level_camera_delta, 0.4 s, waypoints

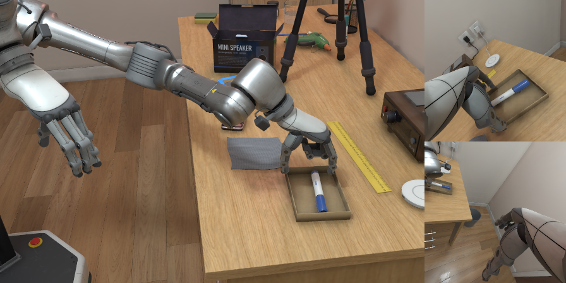R -262 409 627, 0 100 0, 77 0 -63, 104, tips 9 -10 133, 25 112 135, 7 113 135, -11 113 131. L 176 600 798, 1 100 0, -100 1 4, 55, tips 11 -2 134, 16 -101 136, 7 -47 80, -11 -43 72. Camera 656, -3 54 84, 100 6 0

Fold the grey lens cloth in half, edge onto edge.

R500500500500500500500 L450490570500494501486t502490500i500509500m500500501r500500500
